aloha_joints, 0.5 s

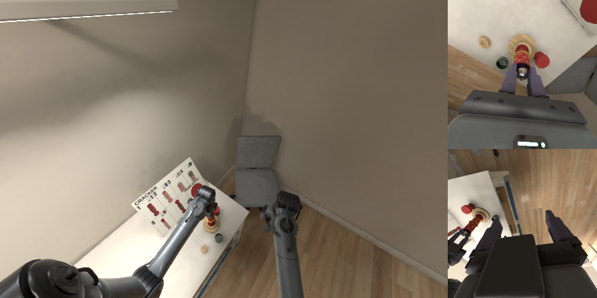R joints 31 -14 -29 71 15 -105 17, 541 21 320, 0 0 -100, 0 -100 0, 94. L joints 1 0 10 93 1 -94 -77, 435 318 183, 0 0 -100, 91 42 0, 25. Torso joints 772. Base. Camera 224 50 1027, 55 43 -71, 62 -78 0
[0.023, 0.002, 0.179, 1.621, 0.025, -1.644, -1.338, 0.27, 0.536, -0.241, -0.505, 1.242, 0.268, -1.830, 0.292, 1.00, 0.772, 0.000, 0.000, 0.000]

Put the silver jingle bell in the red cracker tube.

[0.023, 0.001, 0.180, 1.621, 0.021, -1.644, -1.343, 0.45, 0.536, -0.241, -0.505, 1.242, 0.268, -1.830, 0.292, 1.00, 0.772, 0.000, 0.000, 0.000]
